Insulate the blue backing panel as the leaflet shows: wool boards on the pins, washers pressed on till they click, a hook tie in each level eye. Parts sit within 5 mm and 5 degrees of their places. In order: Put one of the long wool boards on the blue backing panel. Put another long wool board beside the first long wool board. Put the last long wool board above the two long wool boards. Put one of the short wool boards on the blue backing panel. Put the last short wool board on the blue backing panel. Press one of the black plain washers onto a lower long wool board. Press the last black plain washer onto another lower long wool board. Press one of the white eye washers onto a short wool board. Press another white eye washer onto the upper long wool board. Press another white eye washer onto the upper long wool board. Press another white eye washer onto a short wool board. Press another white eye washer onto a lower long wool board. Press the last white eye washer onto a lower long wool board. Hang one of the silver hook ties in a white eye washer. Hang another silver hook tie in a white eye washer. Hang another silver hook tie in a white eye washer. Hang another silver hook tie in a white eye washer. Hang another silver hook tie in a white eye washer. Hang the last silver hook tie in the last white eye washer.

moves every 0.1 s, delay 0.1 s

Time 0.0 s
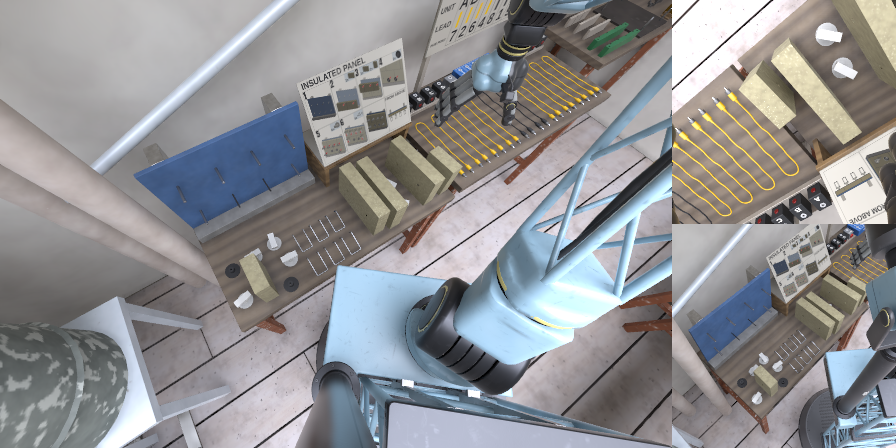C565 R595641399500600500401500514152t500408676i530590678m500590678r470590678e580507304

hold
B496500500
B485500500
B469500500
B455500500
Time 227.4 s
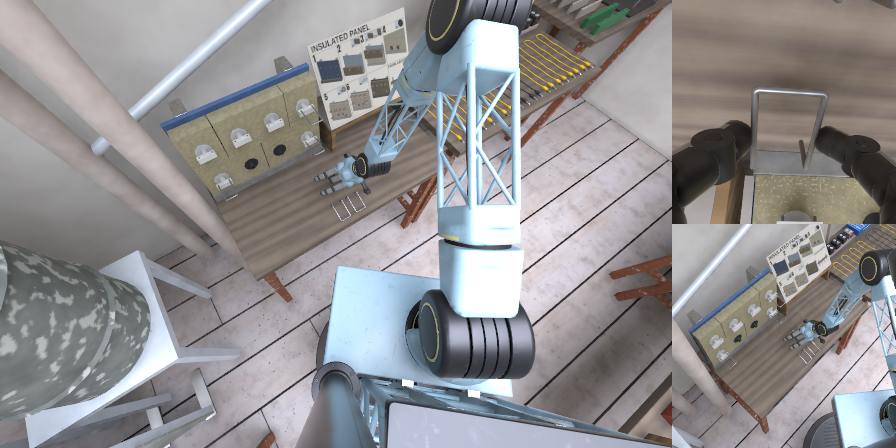C565 R505731415466583544419498442044t500465675i530602673m500532678r470596676e554564371

R472447500493499496500e476451467
R468448500493499496500i500495502e473455465
R467449500494499496500e473459465
R466449500494499496500
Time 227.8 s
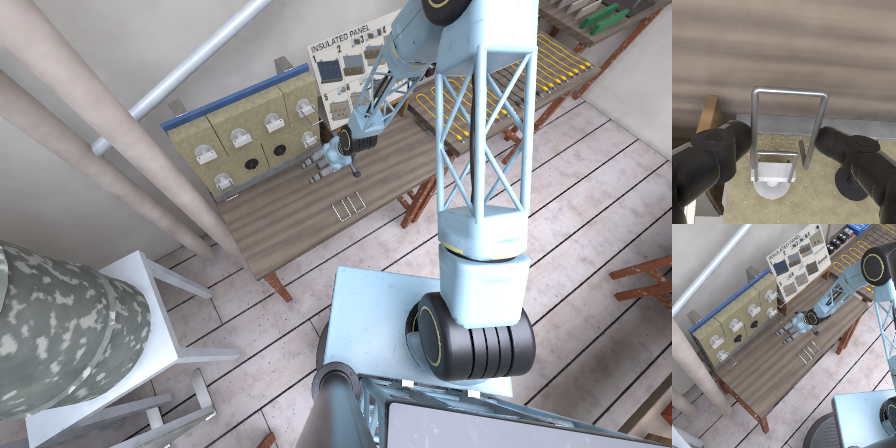C565 R494710415470588537419497441044t500465675i530597675m500532678r470595676e545544358

R465449500493499496500
R464451500493499496500
R464451501494499496500
R463452502494499496500
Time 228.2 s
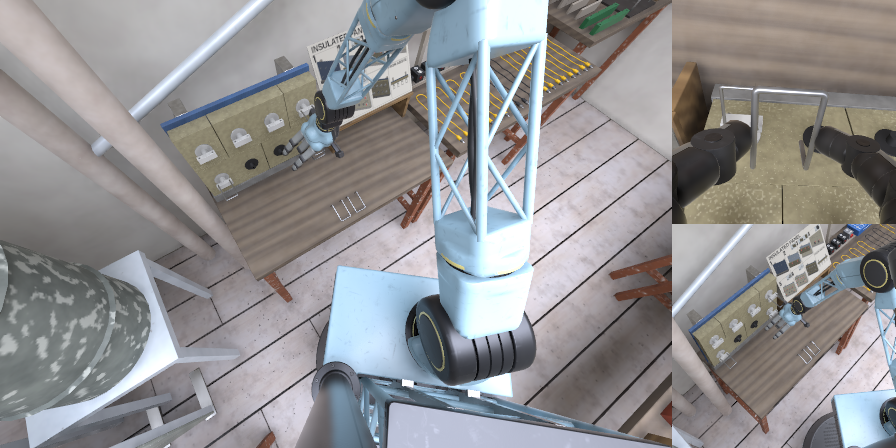C565 R480690415474592529420496440044t500465675i530596676m500532678r470595676e536531344

R462453503493500496500
R461455505493500496500e477491481
R462461508494499496500
R464471510496499497500
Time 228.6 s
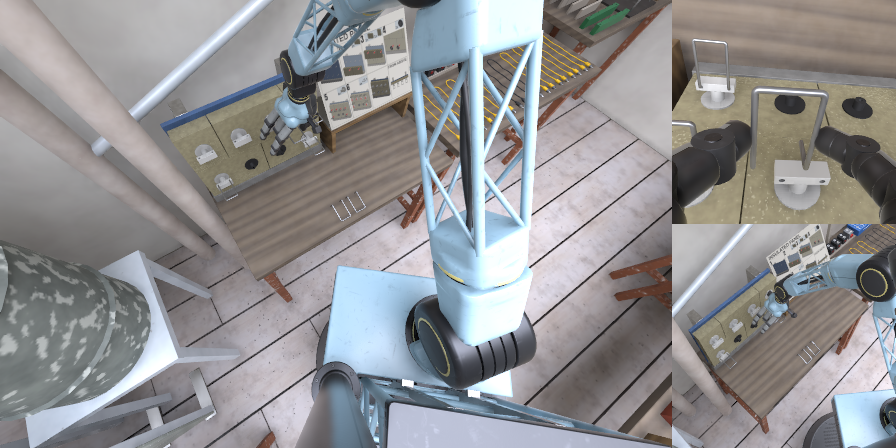C565 R465671416479596520420495440044t500465675i530596676m500532678r470595676e527525334

R472485512497500498500
R481497513
R490503510
R496503505
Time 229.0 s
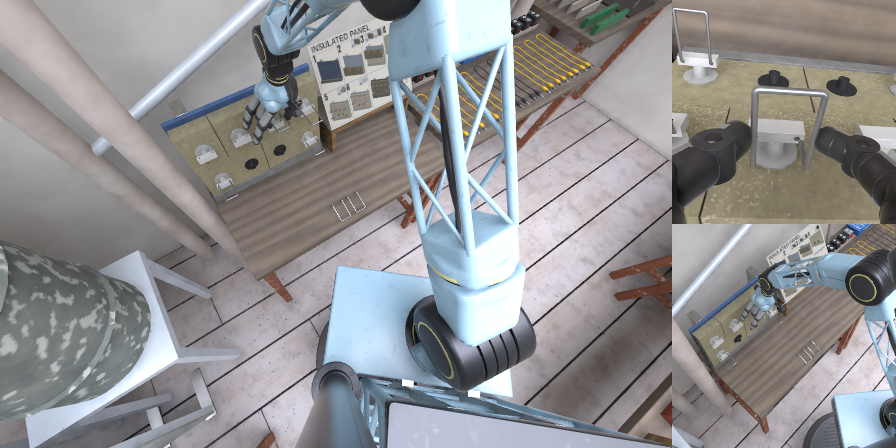C565 R454666420482597516420495440044t500465675i530596676m500532678r470595676e521528334

hold
hold
hold
R500501503498500500500
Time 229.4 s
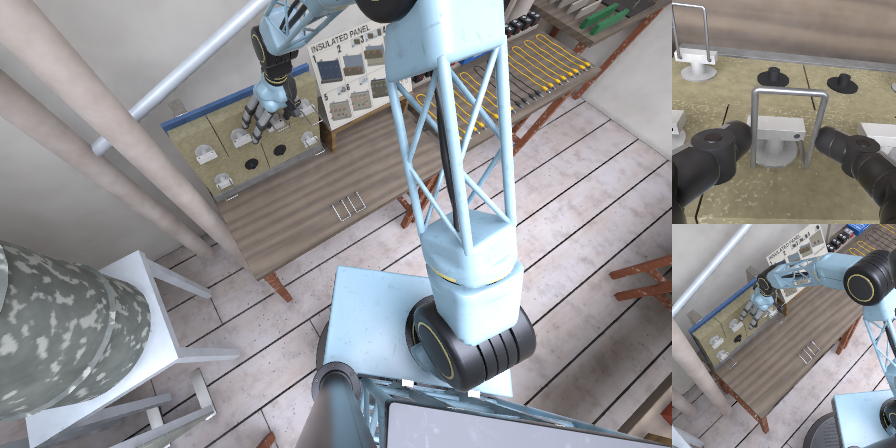C565 R454667421481597517420495440044t500465675i530596676m500532678r470595676e520529336

R499503505497500499500
R499506506496500499500
R499507504497500499500
R500507502
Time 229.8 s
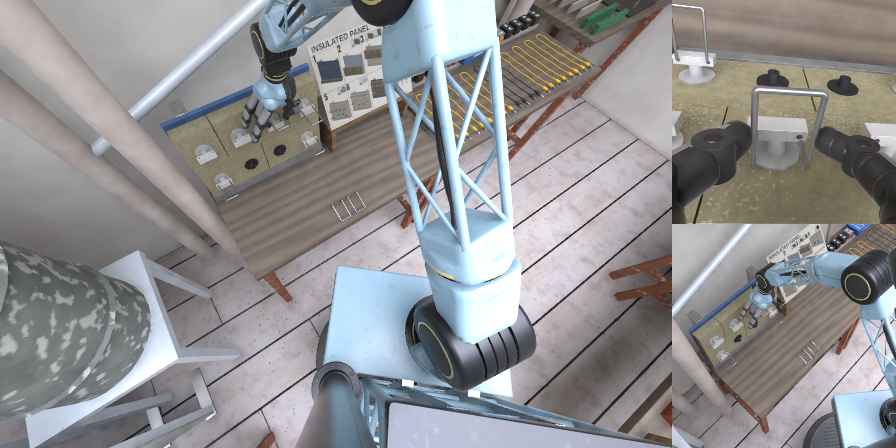C565 R453669423482598512420493440044t500465675i530596676m500532678r470595676e520531338

R500506501
R500506500
R500506499
R500505499
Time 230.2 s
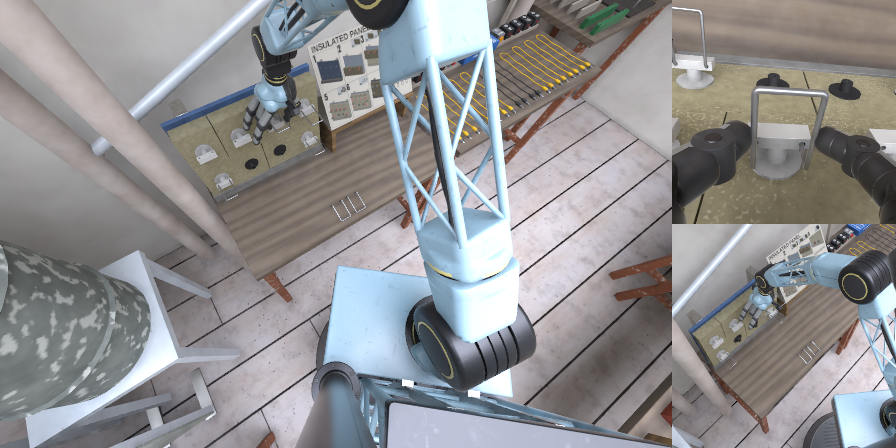C565 R453671423483598512420493440044t500465675i530596676m500532678r470595676e519533340

R500502500
hold
R501499500
hold
